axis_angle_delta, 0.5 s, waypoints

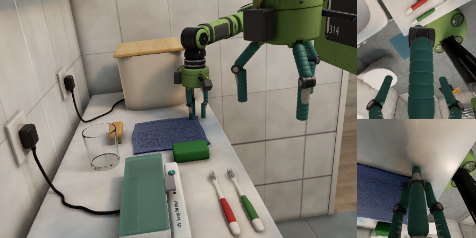R 401 -307 854, 6 6 -100, -71 -70 -9, 32. L 340 211 1063, 0 0 -100, 0 -100 0, 102. Camera 515 627 1233, -6 -92 -38, -99 10 -9

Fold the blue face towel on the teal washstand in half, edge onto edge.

right position: 0.5 0.5 -0.5; rotation: 0.76 -0.65 0.05 2.0; gripper: 1.0
left position: 0.0 0.0 0.0
